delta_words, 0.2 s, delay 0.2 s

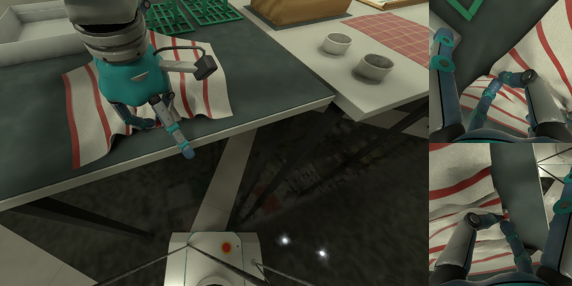R -103 214 195, -5 99 11, -73 4 -69, 4, tips 0 -9 123, 95 0 110, 0 8 123, -96 0 108. L -173 155 409, -2 100 5, 94 0 34, 0, tips 0 6 120, 77 0 121, 0 -6 120, -76 0 122. Base. Head 0 56. Camera 226, 0 83 56, 100 0 0

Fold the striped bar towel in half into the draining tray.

R down 2 tipaway 0 open 3t500500500i502500499m500504502r500500500 L left 1 up 20 near 6 tipaway 1 open 1t500480484i500500500m500529474r499500500 B500500500
